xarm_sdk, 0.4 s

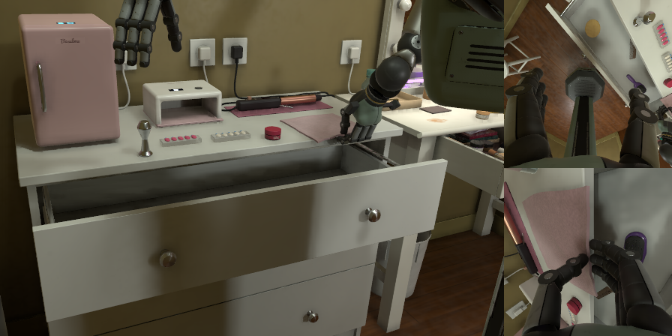R 292 -509 207, 44 -41 -80, -59 54 -60, 1, tips 0 -8 144, 23 11 146, 0 10 144, -23 11 146. L 561 -3 473, 0 0 -100, 0 -100 0, 126, tips 0 76 145, 23 -74 147, 0 -74 147, -23 -74 147. Camera 116 753 624, 30 -87 -39, -94 -34 4
right.set_servo_cartesian([292.0, -508.9, 206.5, -143.2, -0.4, -132.3])
right.set_gripper_position(4)
right.move_thumb(0.0, -8.2, 143.6)
right.move_index(23.0, 10.7, 146.4)
right.move_middle(0.0, 10.1, 143.7)
right.move_ring(-23.0, 10.8, 146.4)
left.set_servo_cartesian([560.6, -3.4, 472.9, -179.8, 0.1, 0.0])
left.set_gripper_position(850)
left.move_thumb(0.0, 75.7, 144.9)
left.move_index(23.0, -74.1, 146.5)
left.move_middle(0.0, -74.0, 146.5)
left.move_ring(-23.0, -74.1, 146.5)

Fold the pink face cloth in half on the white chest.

right.set_servo_cartesian([295.9, -510.4, 211.3, -145.9, -0.2, -131.8])
right.set_gripper_position(0)
right.move_thumb(0.0, -2.5, 141.0)
right.move_index(23.0, 9.7, 146.1)
right.move_middle(0.0, -2.5, 138.5)
right.move_ring(-23.0, 9.8, 146.1)
left.set_servo_cartesian([560.6, -3.6, 472.8, -179.9, 0.1, 0.0])
